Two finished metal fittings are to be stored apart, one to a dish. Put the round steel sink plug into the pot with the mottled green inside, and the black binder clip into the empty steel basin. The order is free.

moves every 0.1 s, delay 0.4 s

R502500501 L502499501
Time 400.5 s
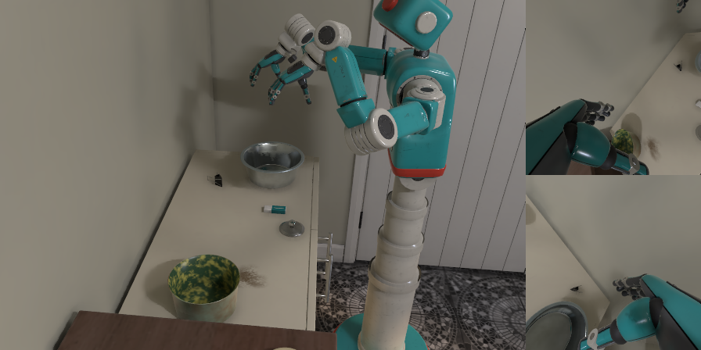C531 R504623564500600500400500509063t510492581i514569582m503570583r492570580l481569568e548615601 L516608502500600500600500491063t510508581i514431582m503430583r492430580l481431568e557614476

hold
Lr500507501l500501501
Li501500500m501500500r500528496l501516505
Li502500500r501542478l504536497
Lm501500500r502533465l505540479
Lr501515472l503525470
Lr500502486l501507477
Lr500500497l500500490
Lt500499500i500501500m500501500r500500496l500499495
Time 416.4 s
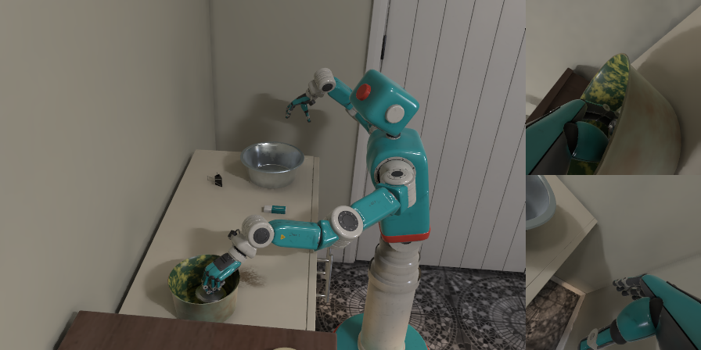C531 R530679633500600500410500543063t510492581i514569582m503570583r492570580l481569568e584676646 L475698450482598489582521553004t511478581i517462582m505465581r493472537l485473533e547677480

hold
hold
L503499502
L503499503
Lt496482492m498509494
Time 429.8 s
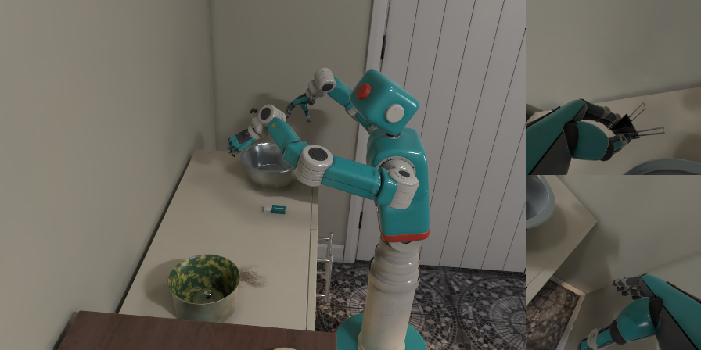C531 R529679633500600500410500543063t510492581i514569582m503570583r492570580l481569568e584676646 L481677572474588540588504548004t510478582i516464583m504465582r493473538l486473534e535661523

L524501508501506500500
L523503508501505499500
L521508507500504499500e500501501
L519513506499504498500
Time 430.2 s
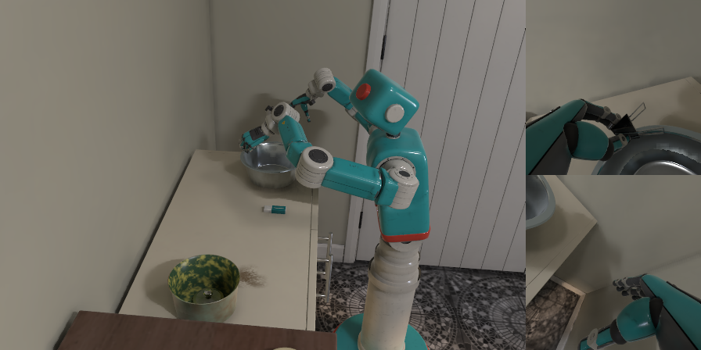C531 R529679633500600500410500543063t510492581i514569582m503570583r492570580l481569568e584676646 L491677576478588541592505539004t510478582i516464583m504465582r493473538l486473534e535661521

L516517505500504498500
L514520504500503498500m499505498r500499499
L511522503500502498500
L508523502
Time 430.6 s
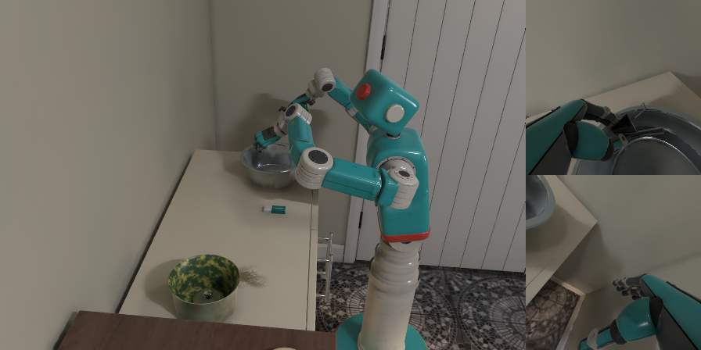C531 R529679633500600500410500543063t510492581i514569582m503570583r492570580l481569568e584676646 L500679580481588543595504532004t510478582i516464583m504465582r493473538l486473534e534662520

L505523501500500499500
L504521500500500499500
L503519500
L502515499500500499500
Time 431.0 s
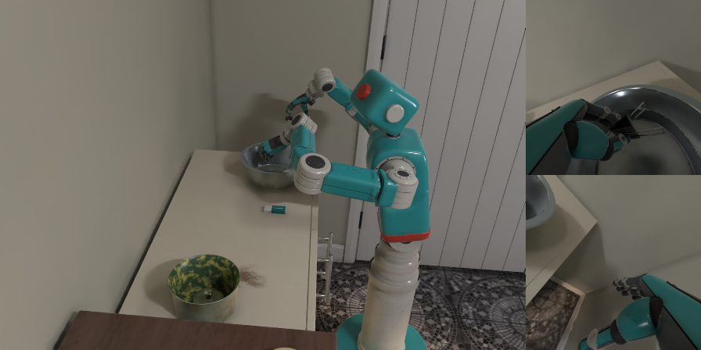C531 R529679633500600500410500543063t510492581i514569582m503570583r492570580l481569568e584676646 L505688583486589544596501529004t510478582i516464583m503465583r493472537l486473534e534666520

L502511499
L501508499
L501504499
hold
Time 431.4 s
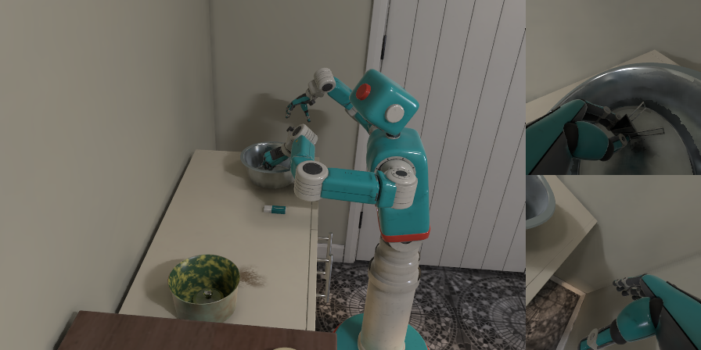C531 R529679633500600500410500543063t510492581i514569582m503570583r492570580l481569568e584676646 L506698583487589543596500529004t510478582i516464583m503465583r493472537l486473534e533671521

hold
Lt501492498i499504498m500502499
Lt499500500i500501500m500501500
Lt500502500i500498500m500498500
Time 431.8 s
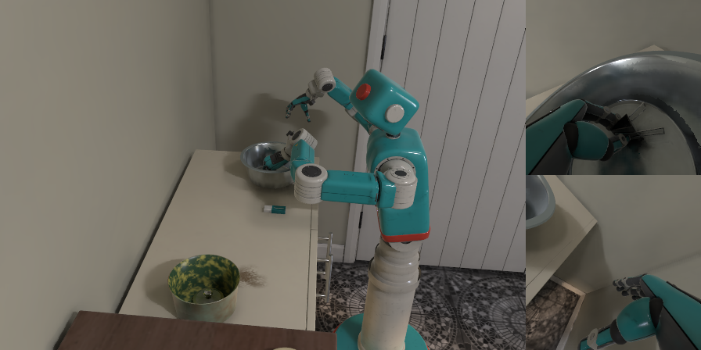C531 R529679633500600500410500543063t510492581i514569582m503570583r492570580l481569568e584676646 L506701583487589543596500529004t510478582i516464583m503465583r493472537l486473534e533673521

Lt500504500i500496500m500495500
Lt500510500i501488500m500487500r500500501l500500501
Lt500516499i499482499m500481500r500502502l500501503
Lt500512499r500501504
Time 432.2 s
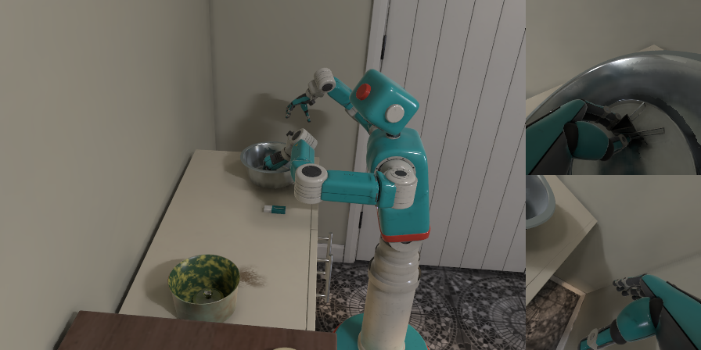C531 R529679633500600500410500543063t510492581i514569582m503570583r492570580l481569568e584676646 L506701583487589543596500529005t510479582i517463583m503465583r493472537l486473534e533673521

Lt500506500
Li500497500m501497500r500500502l501501502
Lr500500501
Lr500500501
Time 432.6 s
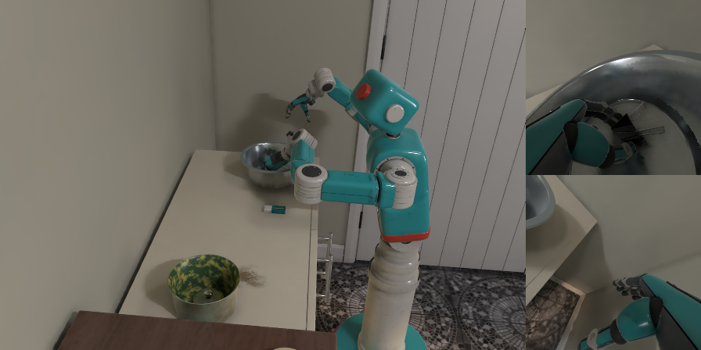C531 R529679633500600500410500543063t510492581i514569582m503570583r492570580l481569568e584676646 L506701583487589543596500529032t510491582i517449583m503449583r494473539l486474535e533673521

Lr500500501l500500501
Lr500500501
Lr500500501
Lr500500501
Lr500500501l500500501
hold
L499500499
hold
L500499500
hold
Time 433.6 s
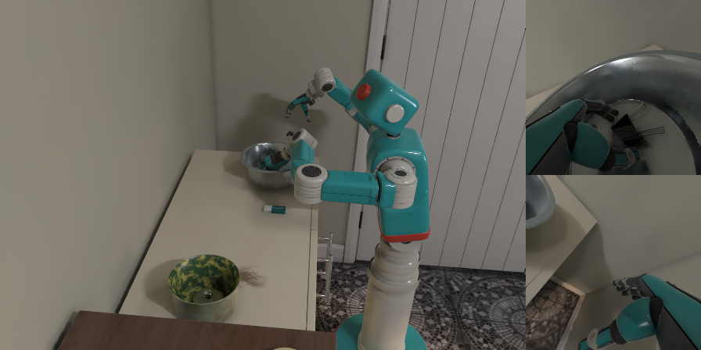C531 R529679633500600500410500543063t510492581i514569582m503570583r492570580l481569568e584676646 L506701583487589543596500529041t510494582i516443583m504444583r494474543l486475539e533673521

L501499499
Lt500505500i500495500m500495500
L502494498t500514499i500487500m500486500
L503488497500500501500e500492500
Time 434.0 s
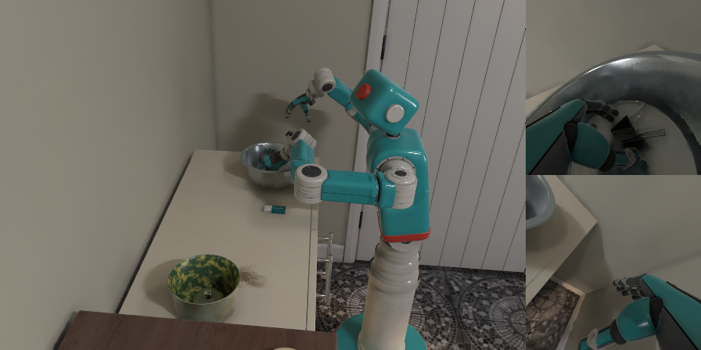C531 R529679633500600500410500543063t510492581i514569582m503570583r492570580l481569568e584676646 L506701584487589543596500529041t510494582i516443583m504444583r494474543l486475539e533673521

L504479496500500502500e501485499
L504471495500500502500
L505466492500500503500
L505464490500501504500
L504463487499503505500
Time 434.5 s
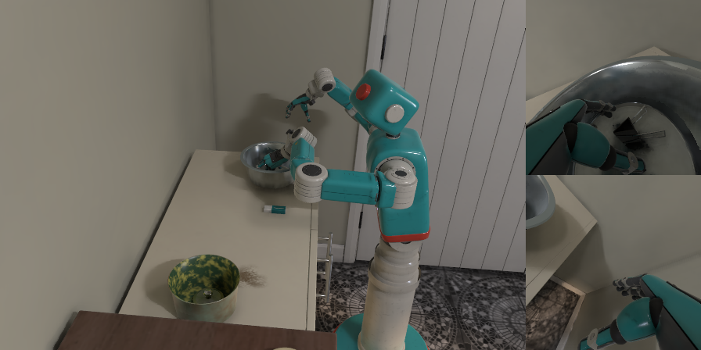C531 R529679633500600500410500543063t510492581i514569582m503570583r492570580l481569568e584676646 L506698583487589543596500529063t510506582i516432582m504432583r494474543l486475539e533672521

L503464484499504506500
L502466480498504506500
L502469476498505507500
L500474473498506507500
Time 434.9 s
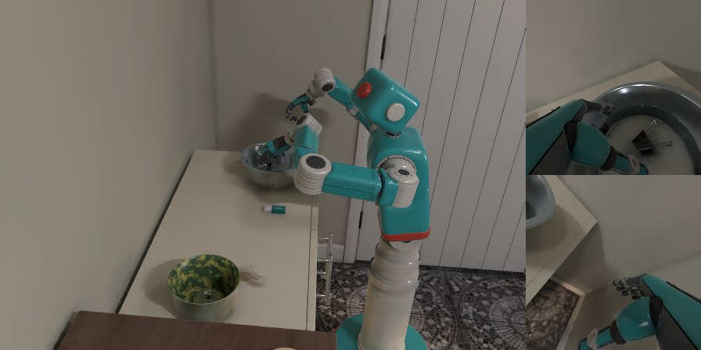C531 R530679633500600500410500543063t510492581i514569582m503570583r492570580l481569568e585675646 L507685581483589543596504528063t510508581i516432583m504430583r494474544l486475539e534664518

L499480472497506506500
L499486475497505505500e506498475
L499491478498504504500e506499479
L499494484499503503500
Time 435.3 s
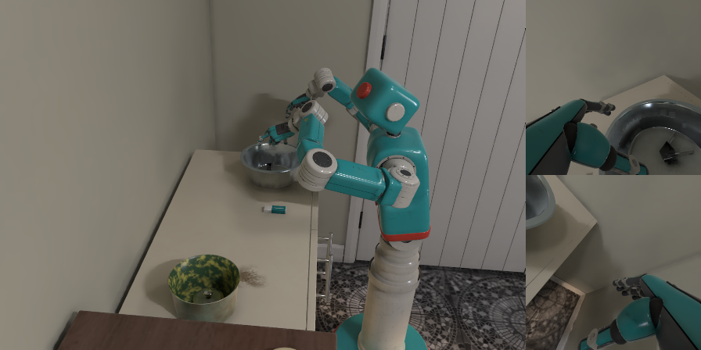C531 R529679633500600500410500543063t510492581i514569582m503570583r492570580l481569568e585675646 L508670573478588542597514521063t510508581i516432583m504430583r494474544l486475539e536658511

L500496489499502502500
L501498494
hold
hold
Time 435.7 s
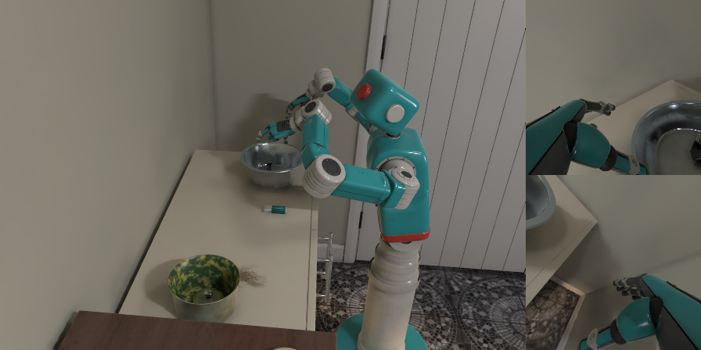C531 R529680633500600500410500543063t510492581i514569582m503570583r492570580l481569568e584676646 L508664562474588540597522513063t510508581i516432583m504430583r494474544l486475539e539656501

hold
hold
hold
hold
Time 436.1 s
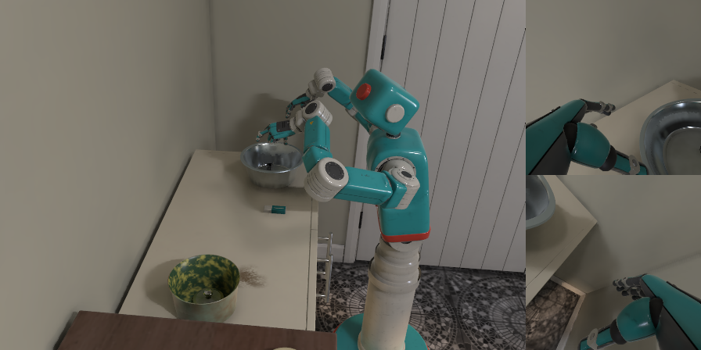C531 R529679633500600500410500543063t510492581i514569582m503570583r492570580l481569568e584676646 L507662559474588540596524511063t510508581i516432583m504430583r494474544l486475539e539656498

hold
hold
hold
hold
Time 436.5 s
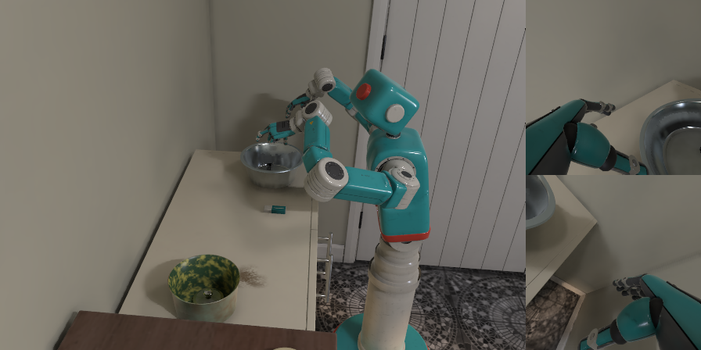C531 R529679633500600500410500543063t510492581i514569582m503570583r492570580l481569568e584676646 L507662559474588540596524511063t510508581i516432583m504430583r494474544l486475539e539656498

hold
hold
hold
hold
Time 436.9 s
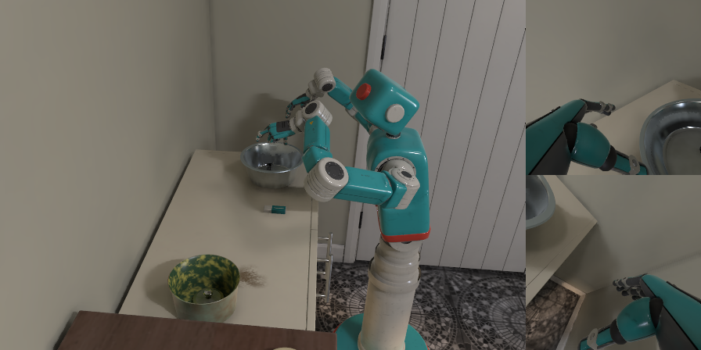C531 R529679633500600500410500543063t510492581i514569582m503570583r492570580l481569568e584676646 L507663559474588540596524511063t510508581i516432583m504430583r494474544l486475539e539656498

done
